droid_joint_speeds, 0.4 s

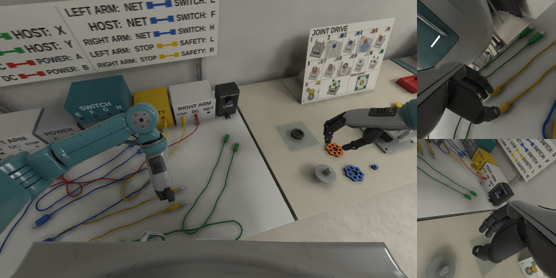R joints 63 95 -66 121 107 -48 -32, 375 -356 173, 0 0 -100, 64 77 0, 28, tips 16 26 125, 24 68 125, 6 69 125. L joints 50 35 -63 112 93 -99 -88, 286 124 63, 2 -3 -100, 93 36 0, 27, tips 15 -26 124, 24 -68 125, 6 -68 125. Torso joints 352. Base. Head 0 55. Camera 125 0 547, 57 0 -82, 0 -100 0

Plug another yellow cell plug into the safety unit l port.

[0.00, 0.00, 0.00, 0.00, 0.00, 0.00, 0.00, 0.71, 0.000, 0.000, 0.000, 0.000, 0.000, 0.000, 0.000, 0.000, 0.000, -0.11, -0.08, -0.12, -0.25, -0.19, 0.10, -0.19, 0.77, 0.000, 0.002, 0.001, 0.000, 0.006, 0.000, 0.004, 0.003, 0.000, 0.000, 0.000, 0.000, 0.000, 0.00, 0.00]
